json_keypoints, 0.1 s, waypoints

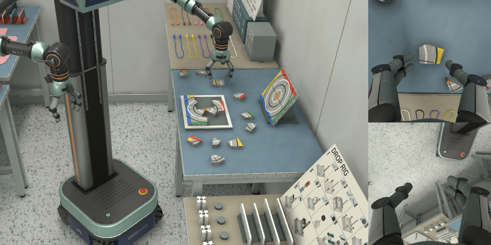R 236 -320 165, 0 2 -100, -19 98 2, 70, tips 0 -44 146, 12 43 147, -12 43 147. L 325 460 45, 1 2 -100, -71 -70 -2, 64, tips 0 41 145, 12 -40 147, -12 -40 147. Base. Camera 1447 -1023 1111, -54 60 -59, 73 69 4
{"right": {"points": [235.5, -322.8, 284.5, 244.1, -364.5, 163.6, 227.0, -276.0, 165.5], "thumb": [0.0, -44.5, 145.7], "index": [11.5, 42.8, 146.7], "middle": [-11.5, 42.8, 146.7]}, "left": {"points": [322.9, 458.4, 164.9, 294.7, 430.8, 44.1, 354.4, 490.0, 45.8], "thumb": [0.0, 41.2, 145.4], "index": [11.5, -39.9, 146.8], "middle": [-11.5, -40.1, 146.7]}, "base": [0.0, 0.0, 0.000]}

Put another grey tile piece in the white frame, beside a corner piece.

{"right": {"points": [235.6, -323.7, 284.2, 244.3, -366.1, 163.3, 226.9, -276.3, 165.2], "thumb": [0.0, -44.3, 145.7], "index": [11.5, 43.2, 146.7], "middle": [-11.5, 43.2, 146.7]}, "left": {"points": [321.8, 457.6, 148.9, 292.7, 429.4, 28.3, 353.4, 488.7, 29.6], "thumb": [0.0, 41.5, 145.4], "index": [11.5, -40.2, 146.8], "middle": [-11.5, -40.8, 146.7]}, "base": [-0.2, 0.1, 0.000]}
